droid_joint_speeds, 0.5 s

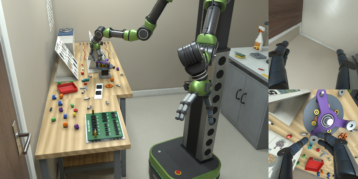R joints 41 21 72 -13 -58 -158, 496 -607 953, -3 5 -100, -50 86 6, 24, tips 0 -22 145, 12 19 147, -12 20 147. L joints 41 37 76 -30 -114 -46, 532 685 1140, 33 34 -88, -94 6 -33, 126, tips 0 75 145, 12 -74 147, -12 -74 147. Torso joints 798. Base. Camera 1099 1331 1654, -39 -81 -43, -90 43 1

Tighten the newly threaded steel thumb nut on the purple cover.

[0.00, 0.00, -0.01, 0.00, 0.00, 0.00, 0.98, 0.000, 0.015, -0.004, 0.000, -0.015, -0.004, 0.000, -0.013, -0.003, 0.00, 0.00, 0.00, 0.00, 0.00, 0.00, 0.00, 0.000, 0.000, 0.000, 0.000, 0.000, 0.000, 0.000, 0.000, 0.000, 0.000, 0.000, 0.000, 0.000]
